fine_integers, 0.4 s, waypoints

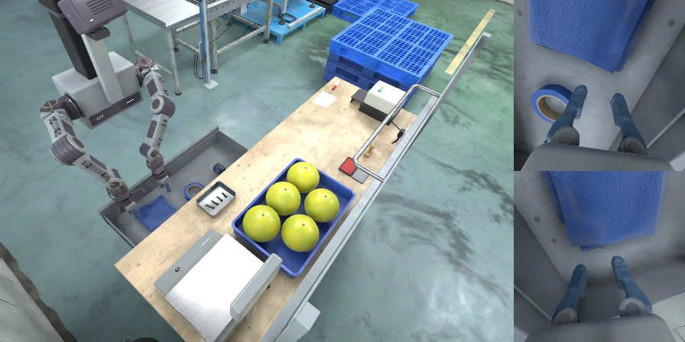R 384 -236 821, 17 0 -99, 99 -1 17, 35. L 381 -40 821, 16 -1 -99, -99 2 -16, 35. Base. Camera 1201 -463 2069, -34 52 -79, 78 62 7
38360,-23570,82147,21472,21171,1805,3527,38127,-4003,82125,-21180,21588,-1832,3518,0,0,0

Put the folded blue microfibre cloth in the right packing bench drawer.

37295,-22684,80990,21875,21057,1581,5435,37131,-4331,81026,-21043,21957,-1530,5418,16,4,0
